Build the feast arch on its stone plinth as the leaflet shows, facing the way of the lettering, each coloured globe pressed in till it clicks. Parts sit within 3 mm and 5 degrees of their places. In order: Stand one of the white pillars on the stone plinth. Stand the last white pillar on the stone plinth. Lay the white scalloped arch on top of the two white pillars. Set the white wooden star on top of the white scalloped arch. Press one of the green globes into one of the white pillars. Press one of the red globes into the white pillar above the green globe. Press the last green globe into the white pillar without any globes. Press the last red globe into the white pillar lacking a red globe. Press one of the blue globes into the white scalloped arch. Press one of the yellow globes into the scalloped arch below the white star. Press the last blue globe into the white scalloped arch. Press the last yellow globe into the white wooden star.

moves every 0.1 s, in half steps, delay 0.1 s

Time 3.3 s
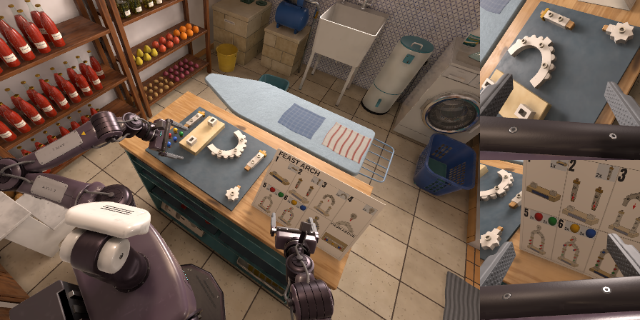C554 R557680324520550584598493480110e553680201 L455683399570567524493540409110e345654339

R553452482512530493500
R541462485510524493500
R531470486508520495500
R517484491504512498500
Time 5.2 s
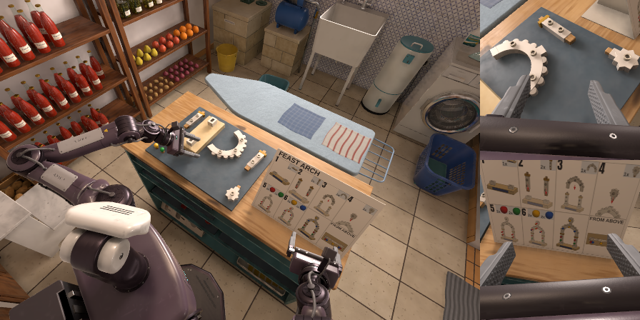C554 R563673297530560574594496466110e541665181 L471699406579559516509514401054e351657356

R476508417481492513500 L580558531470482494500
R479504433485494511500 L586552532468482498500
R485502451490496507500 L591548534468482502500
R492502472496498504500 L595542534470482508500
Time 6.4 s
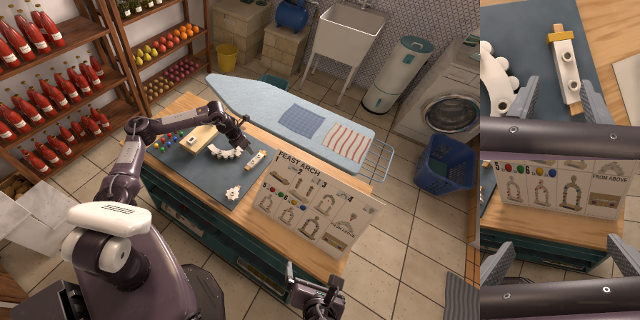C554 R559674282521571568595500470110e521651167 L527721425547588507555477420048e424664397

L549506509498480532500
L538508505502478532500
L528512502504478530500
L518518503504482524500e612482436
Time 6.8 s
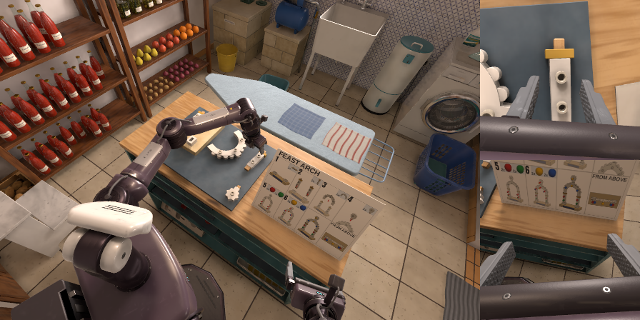C554 R559674282521571568595500470110e521651167 L537724426523597512571492431048e453658388

L512522503505486518500e594486435
L506528504505492510500
L500534504
L496526502
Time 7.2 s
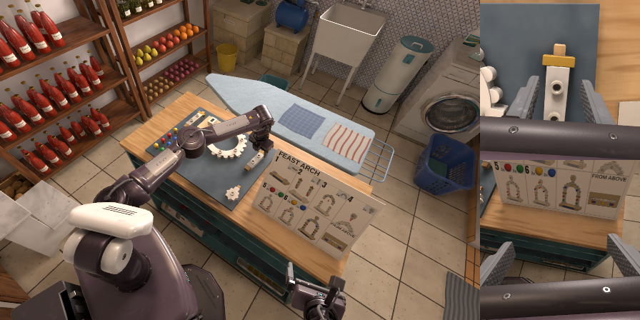C554 R559674281521571568595500470110e521651167 L539730427514598516576500435048e466658379

L494510500500500500500
hold
L496498496
L496500496
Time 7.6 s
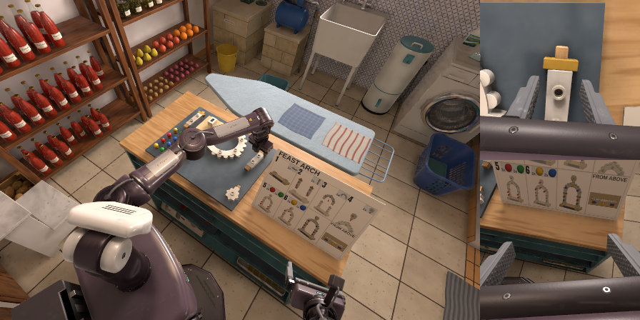C554 R559674282521571568595500470110e521651167 L539731427513598516576500435048e467659379

L496512498e507502491
L496524500e508504493
L498522498
L496520498
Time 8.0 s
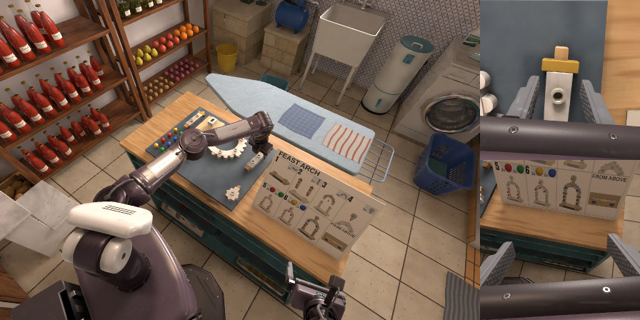C554 R559674282521571568595500470110e521651167 L539735427513598516576500435048e467659378

L496518498
L496514500
L496508498
hold
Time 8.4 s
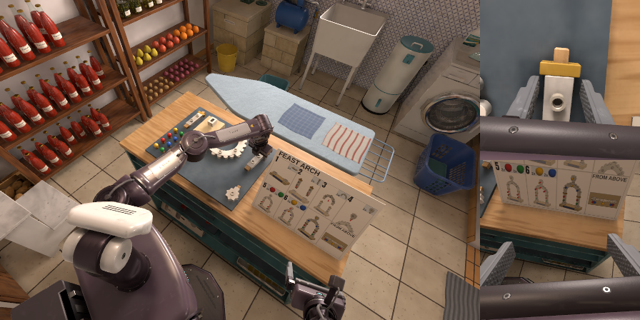C554 R559674282521571568595500470110e521651167 L540738428513598516576500435048e467661378

hold
L496498498500498500460
L496498498500498500460
L494500496500500500460
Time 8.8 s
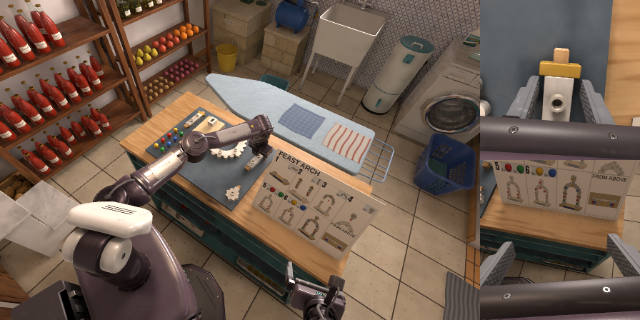C554 R559674282521571568595500470110e521651167 L540738428513598516577500436048e468661377

hold
L494498498500500500461
hold
L496496498
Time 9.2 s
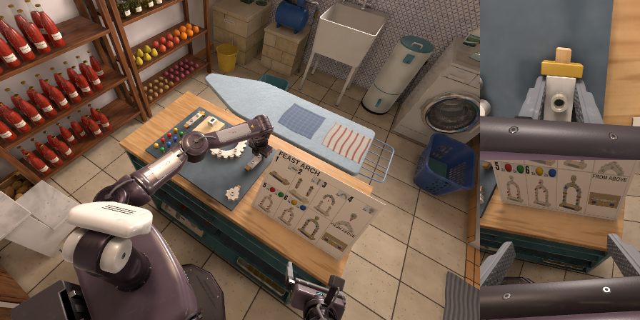C554 R559674282521571568595500470110e521651167 L540739428513598516577500436031e468661378

L496488498
L496476498
L494466496
L494460496
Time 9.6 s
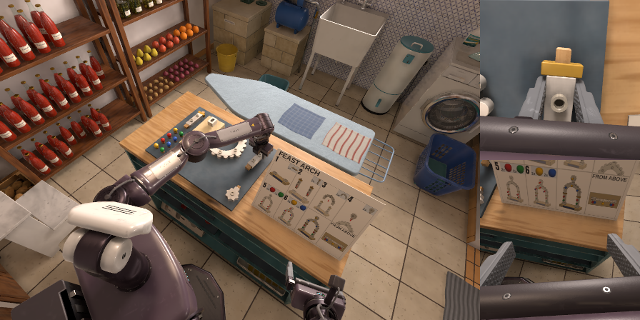C554 R559674282521571568595500470110e521651167 L540734428513598516577500436031e468659377

L494456498
L496460496e502474496
L494476496
L492492499500500500500
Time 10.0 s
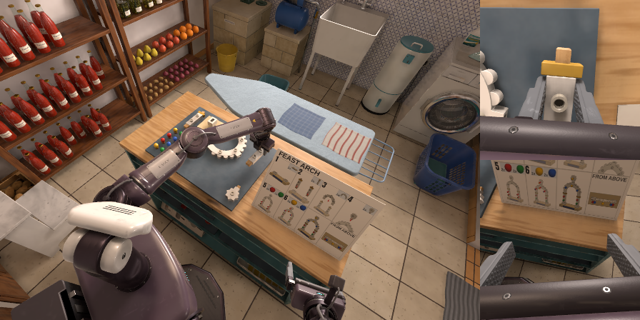C554 R559674281521571568595500470110e521651167 L540726428513598516577500436031e468654377

hold
hold
hold
hold
L494498496
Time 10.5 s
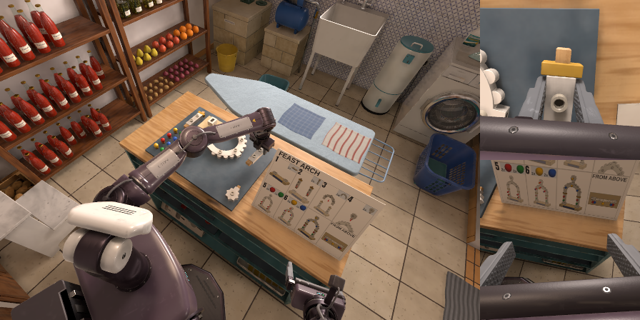C554 R559674282521571568595500470110e521651167 L540726428513598516577500436031e468654377

L490498495
hold
hold
L496498498
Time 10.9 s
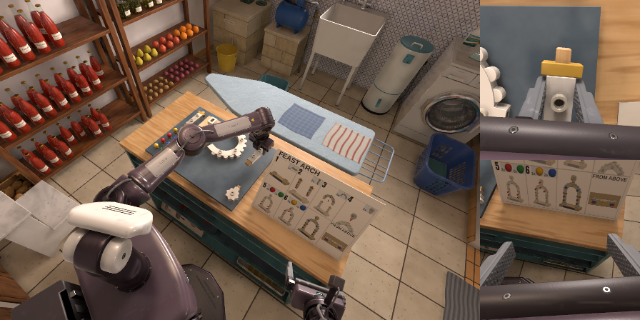C554 R559674282521571568595500470110e521651167 L539726427513598516577500436031e466653378

hold
hold
L488496505496504494500
L481490511491510489500
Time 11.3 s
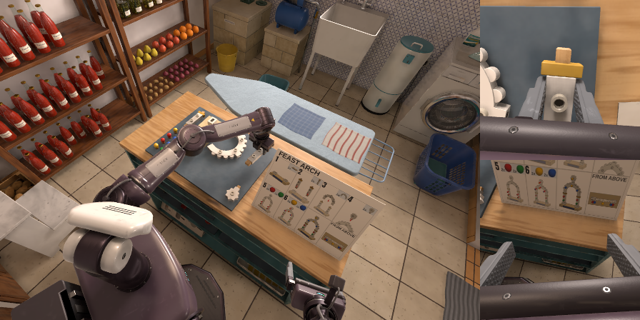C554 R559674281521571568595501470110e521651167 L539726428515598515576498435031e464653379

L473486520489514483500
L469484522486518477500
L466482524486520475500
L465480522486520473500
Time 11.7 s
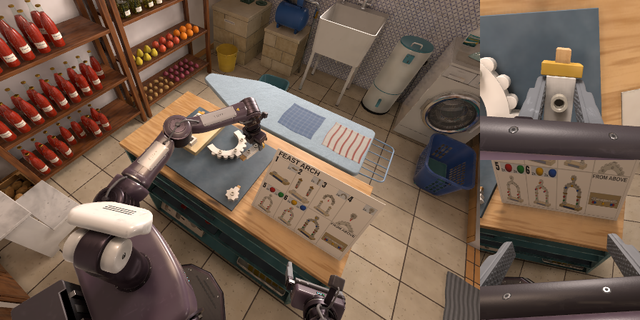C554 R559674282521571568595500470110e521651167 L533723433531595503565481427031e449652389

L465480520488520471500
L461482519490518471500
L457482515492518468500
L455480513496518468500
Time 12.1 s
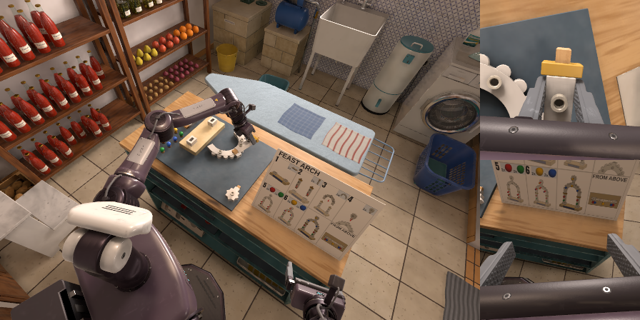C554 R559674282521571568595500470110e521651167 L526720437549587491550464421031e436654394

L453476511498516468500
L451476509498516466500
L448476508500516466500
L446478506502514468500
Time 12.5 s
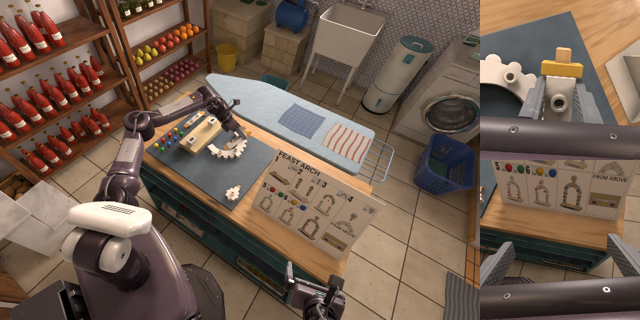C554 R559674282521571568595500470110e521651167 L514714440569570482526452416031e413660397

L444476504502514468500
L442474502504514466500
L440474502506514466500
L438474500508514467500
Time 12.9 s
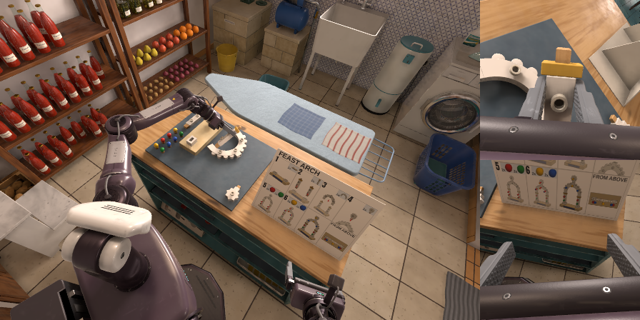C554 R559674282521571568595500470110e521651167 L502709441582551476505451413031e397664394

L436474500508514467500
L436472498508514467500
L434470499508514467500
L432468499510514467500
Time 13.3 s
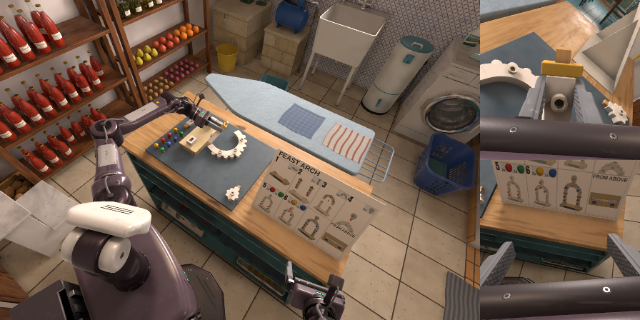C554 R559674282521571568595500470110e522651167 L487703441590532469484459410031e386666390

L430468499510514469500
L432466499510516469500
L444472500508514475500
L460480497507510481500
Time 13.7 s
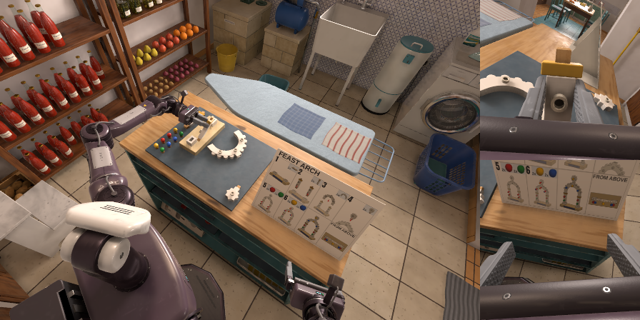C554 R559674282521571568595500470110e522651167 L474697442591516462468470410031e381666387

L468482496505510484500
L466482496505510486500
L458480495507510479500
L447478494506512472500
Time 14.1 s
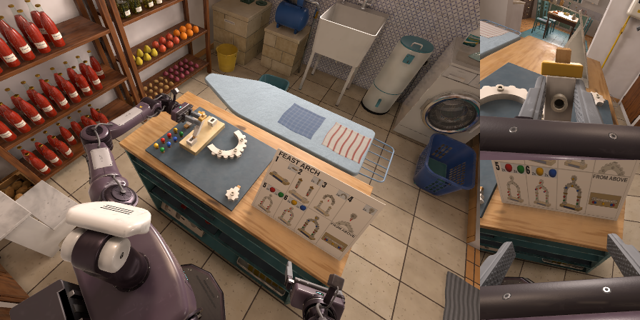C554 R559674282521571568595500470110e522651167 L465693442589504455457481412031e380669386

L447482492506512468500
L455484491506512468500
L463494493504510470500
L473504492502508474500
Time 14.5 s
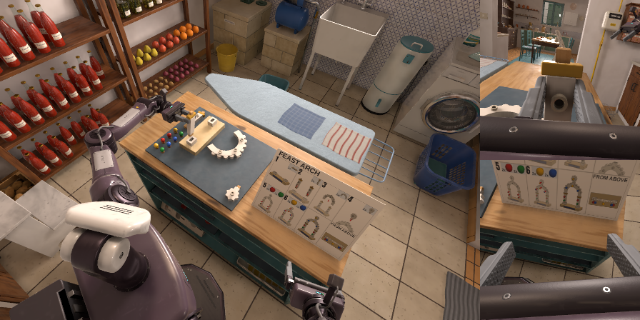C554 R559674282521571568595500470110e522651167 L454691441584486448447496416031e382675387

L485518491501504484500
L494530494
L498522496500500498500
hold
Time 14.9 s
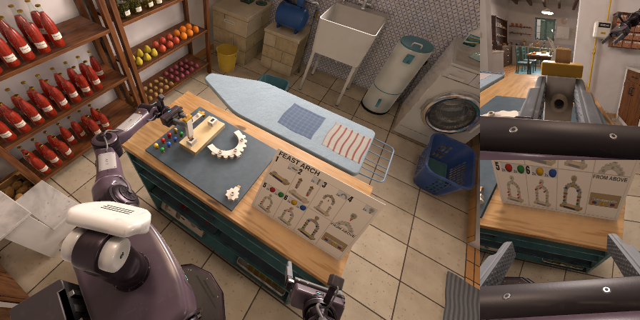C554 R559674282521571568595500470110e522651167 L452696441582479446445500417031e385680387

L500498496
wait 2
L500498496
hold
L504496496
hold
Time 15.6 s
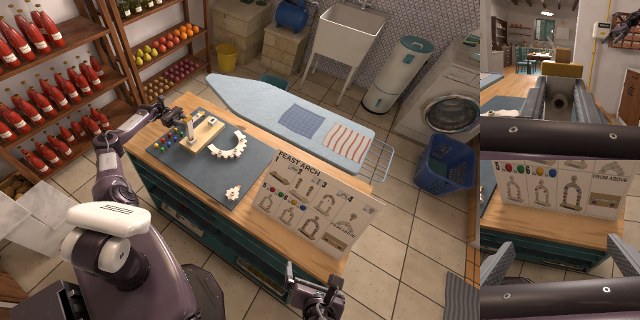C554 R559674282521571568595500470110e522651167 L452696441582479446445500416031e385680387

L502496494
hold
L500498496
hold
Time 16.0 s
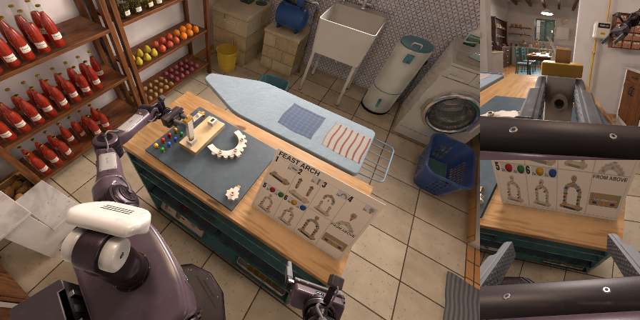C554 R559674282521571568595500470110e522651167 L453696440582479446445500417031e385680387

L500500496
L500502496
L498504496
L498506496
L500508496
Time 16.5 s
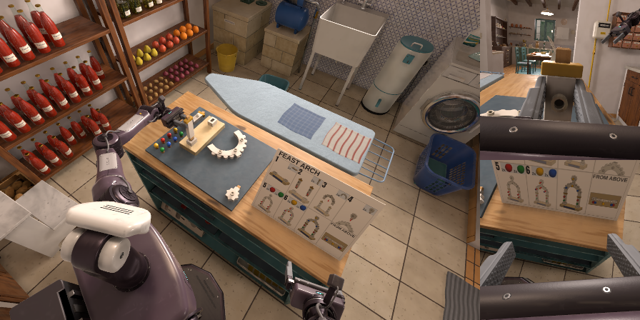C554 R559674282521571568595500470110e522651167 L453697440582479446445500416031e385680387

L502508496
L500504494
L500500494
L500498496
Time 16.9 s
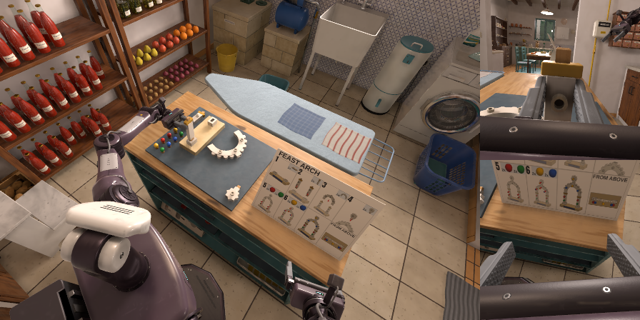C554 R559674282521571568595500470110e522651167 L453699440582479446445500416031e385681387

hold
hold
L500504496
L500510496
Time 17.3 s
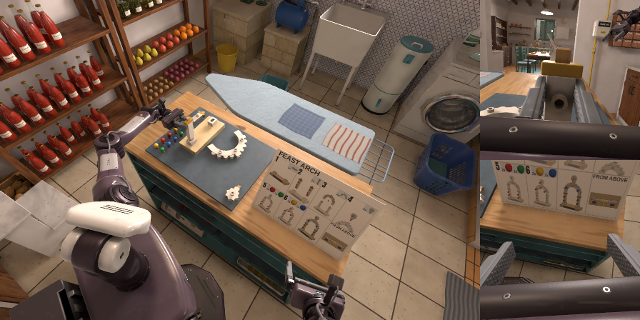C554 R559674282521571568595500470110e522651167 L453699440582479446445500417031e386681387

L500514496
L500516496500500500517
L500510496
hold
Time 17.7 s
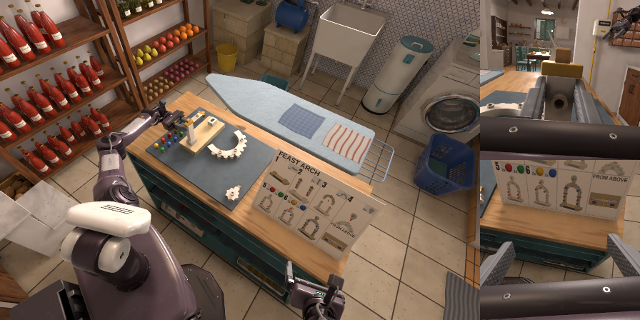C554 R559674282521571568595500470110e522651167 L453703440582479446445500417031e387683388

hold
hold
hold
hold
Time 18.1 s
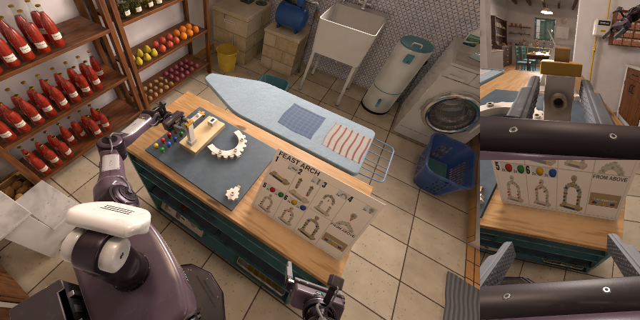C554 R559674282521571568595500470110e522651167 L453703440582479446445500417048e387683388

hold
L483486509500496500500
L465476522500490500500
L458466527500486504500
L462458525503484508500
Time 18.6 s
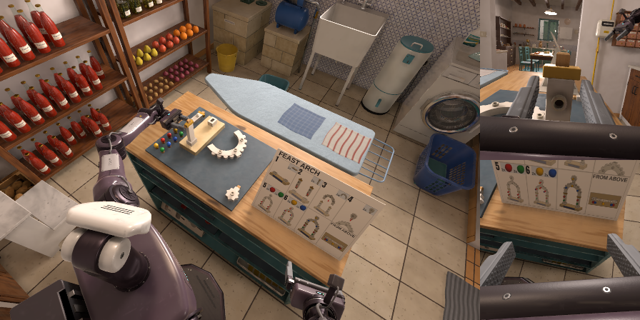C554 R559674282521571568595500470110e522651167 L448700444584480450449500414048e385681387

L475440518503482514500
L492426507501482518500
L504430496501488518500
L509446491501492512500
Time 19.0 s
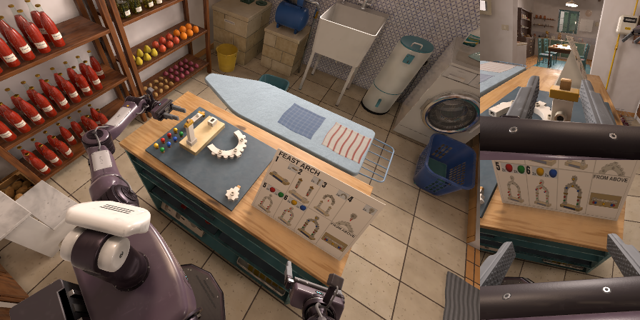C554 R559674282521571568595500470110e522651167 L444686448592490462461496408048e377668385

L508470493
L502490496
L498498498500500500500
L498498496
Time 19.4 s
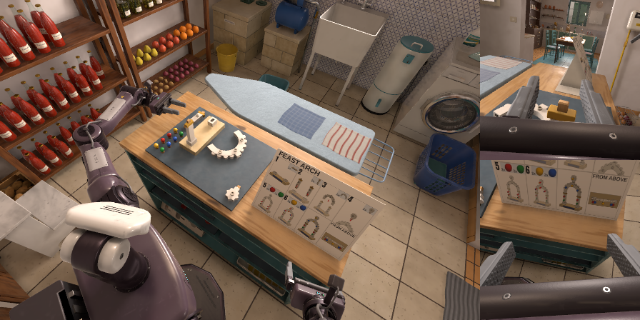C554 R559674282521571568595500470110e522651168 L445681447593493464464494407048e376666384

hold
hold
hold
hold
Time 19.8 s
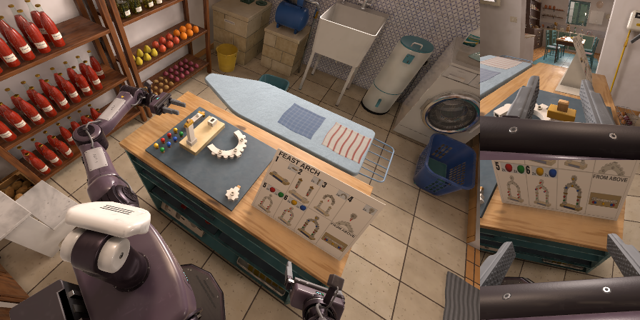C554 R559674282521571568595500470110e522651167 L445681447593493464464494407048e376666384

B500502500
B498507500
B496515500
B495523499
B493531499
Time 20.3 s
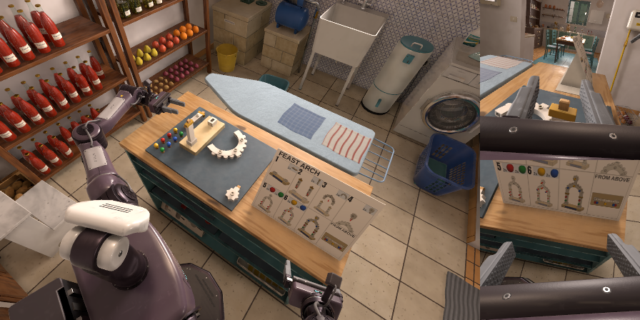C554 R556675284521570568595501470110e517651171 L443681449593494464464494407048e372666388

B491537499
B490543500
B489548499
B488553499
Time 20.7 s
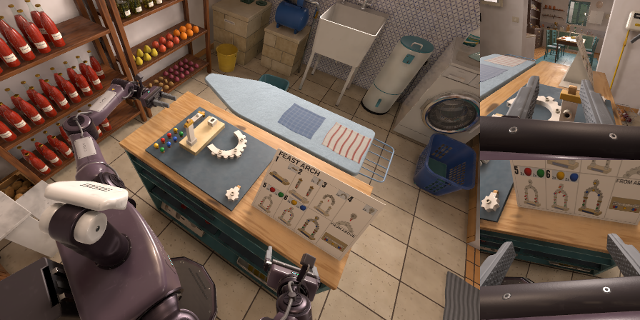C554 R542674295521571568595500470110e502651183 L429681461593493464463494407048e357666400

B487557499
B486559499
B486560499
B486561499
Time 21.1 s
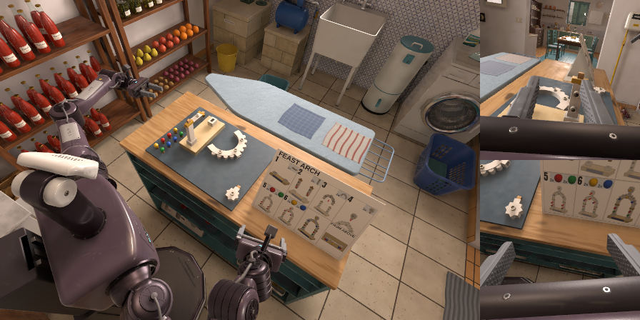C554 R521674312522571567595500469110e481651200 L409682478593493463463494407048e337666418

B486560499
B486558498
B487556499
B488553499
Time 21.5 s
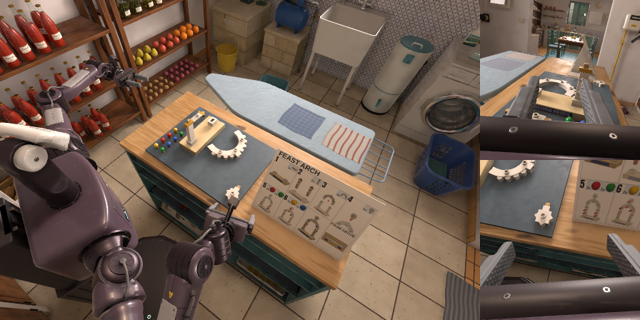C554 R500674329522571567595500469110e460651217 L389682495593493463463494407048e317666435

B489548499
B490543499
B492536499
B493529499
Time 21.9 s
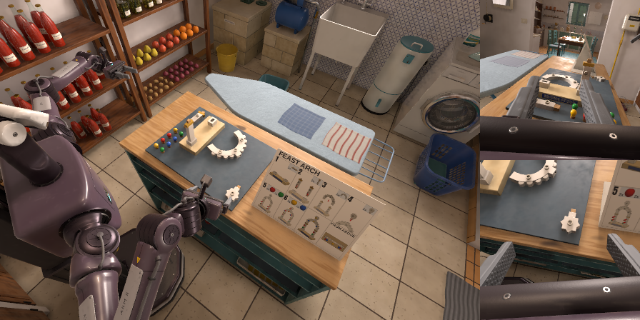C554 R484674342522571567595500469110e444651229 L373682509593493463462494408048e302666448

B494522500
B496515500
B499507500
hold
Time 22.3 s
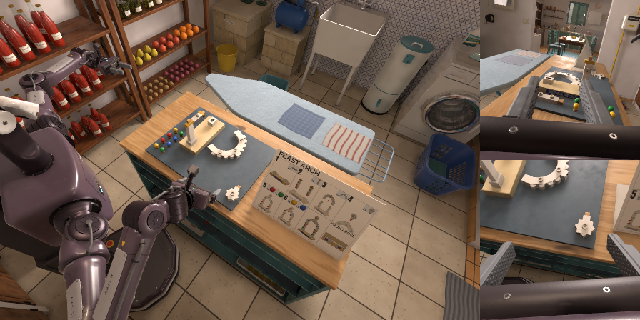C554 R477674347522571567595500469110e438651233 L366681514593493463462494408048e296666452

hold
hold
hold
hold
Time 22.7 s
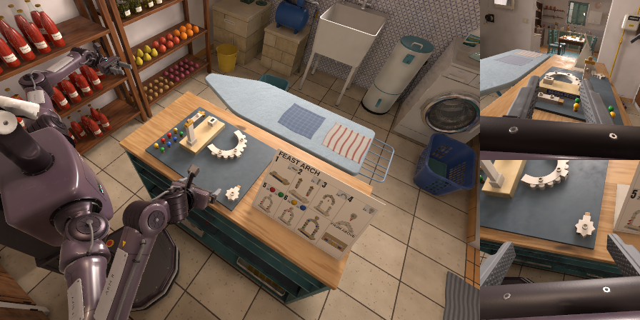C554 R478674347522571567595500469110e439651234 L367681514593493463462494408048e296666452

hold
hold
hold
hold
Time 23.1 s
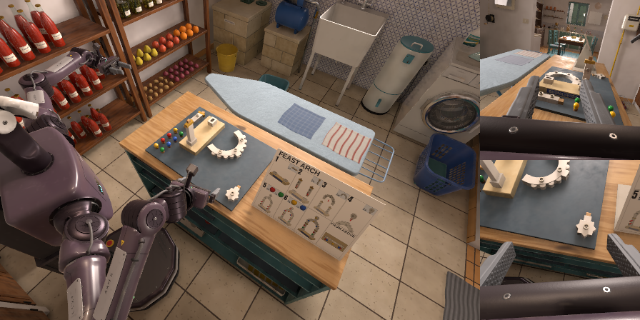C554 R477674348522571567595500469110e439651234 L366682515593493463462494408048e296666453

L514500493494500506500
L528502492487498511500
L541504489481496515500
L551506486475496522500
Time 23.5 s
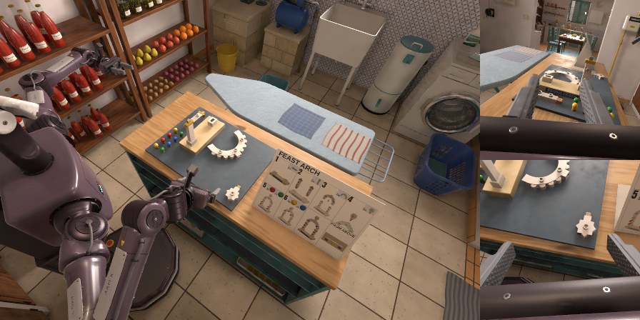C554 R477674347522571567595500469110e439651234 L369682514593495464463488408048e297666453

L555506484474496524500
L555508484474496524500
L555508484474496526500
L555508484474496526500
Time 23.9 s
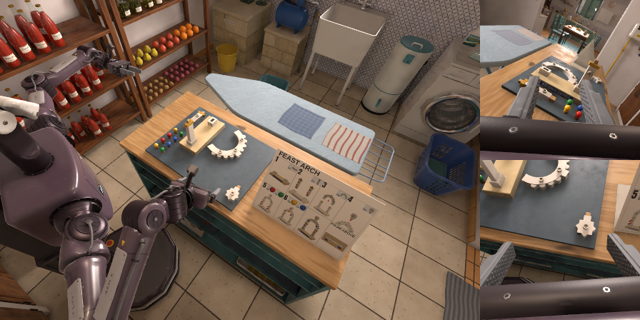C554 R478674347522571567595500469110e439651234 L381684512594504466470464412048e298668453

L553508484478496524500
L549508485479498521500
L543508485481498519500
L537506487485498517500
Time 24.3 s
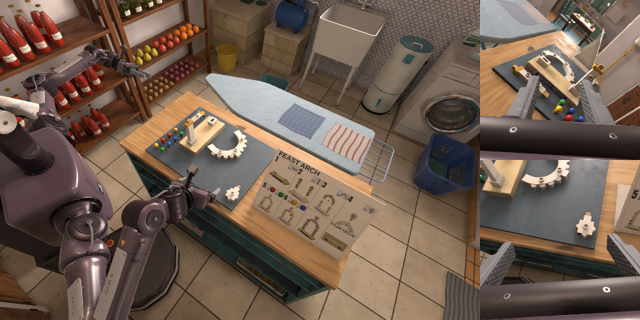C554 R478674347522571567595500469110e439651234 L395687508593516466481442421048e300668454

L533508490487498515500
L535508488487498517500
L545512483484498523500
L557512482484496527500
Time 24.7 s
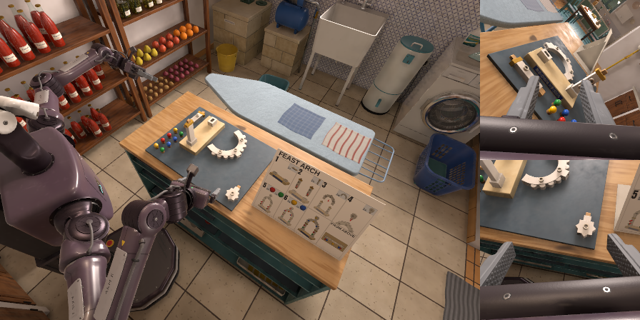C554 R478674348522571567595500469110e439651234 L403689507590525465491431428048e307668458

L563518480484496531500
L565520479484496533500
L569522479488496533500e569484519
L569528481492494535500e565474516
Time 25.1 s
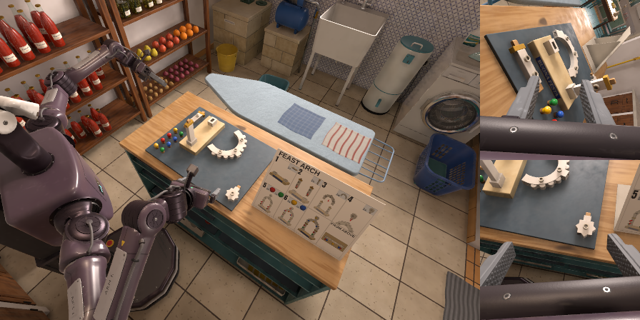C554 R478674347522571567595500469110e439651234 L417694503584541464511423437048e321667463

L569530485494492534500e571474511
Re506504504 L569532485498490534500e577476507
L569534487504490534500e580474500
L565538487506490534500
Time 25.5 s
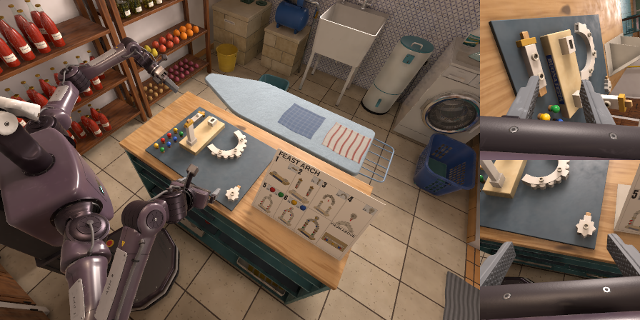C554 R478674347522571567595500469110e439651234 L433701500572561467535427441048e337661464

L559540490510490533500
L555538490514490533500e585472486
L548536493516490533500e583472482
L539534491518490531500
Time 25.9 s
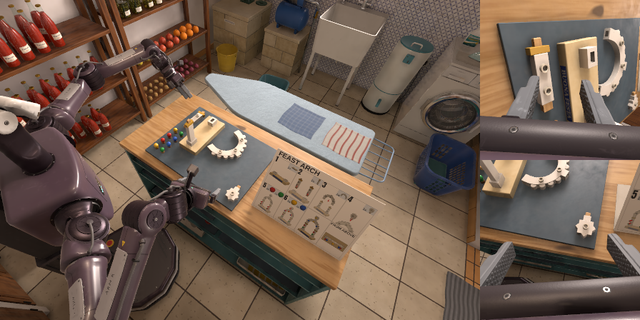C554 R478674347522571567595500469110e439651234 L447710498556580477556444439048e355655462

L531532490520490529500
L523532488522490529500
L515530489522490529500
L509526485522490527500
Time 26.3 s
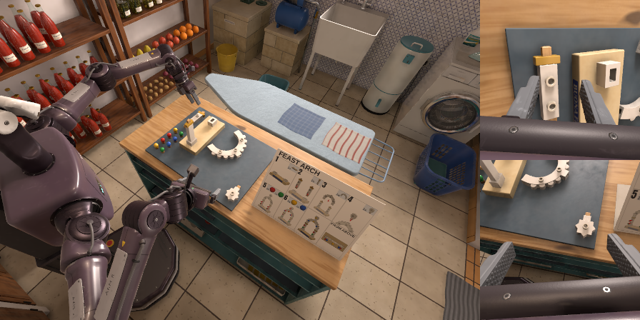C554 R478674347522571567595500469110e438651233 L453718497537593494571467437048e368653457

L501522484522488527500e546484473
L495522486522488525500e544484473
L493522488519490521500e538490475
L493526492513492515500e535500478
